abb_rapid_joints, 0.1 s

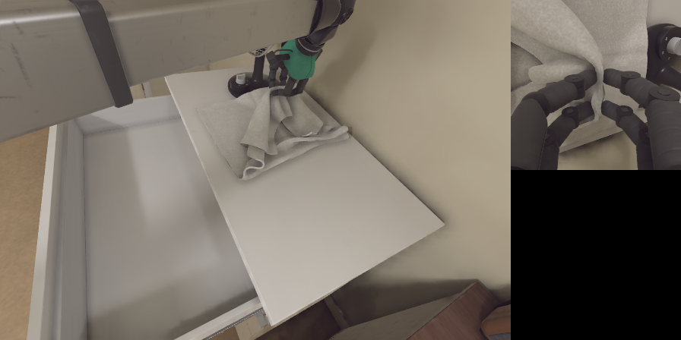R joints 70 264 271 23 -82 -75, 491 -957 284, 41 0 -91, 91 5 41, 2, tips 18 -5 147, 18 13 147, -18 11 147, -18 -8 147. Torso joints 870. Camera 13 -608 602, 55 -37 -75, -43 -89 12
MoveAbsJ [70.4,264.3,271.1,22.8,-82.1,-74.7], vmax, fine, tool0;
g_MoveTo 2.4;
Set_thumb [18.4,-5.3,146.6];
Set_index [18.4,13.2,147.0];
Set_middle [-18.4,10.5,146.8];
Set_ring [-18.4,-8.3,146.6];
Set_torso [869.9];

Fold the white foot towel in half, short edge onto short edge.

MoveAbsJ [70.4,264.3,271.0,22.9,-82.0,-74.7], vmax, fine, tool0;
g_MoveTo 0.0;
Set_thumb [18.3,4.4,142.2];
Set_index [18.4,-2.5,140.2];
Set_middle [-18.4,-5.1,140.6];
Set_ring [-18.4,5.8,140.0];
Set_torso [862.1];
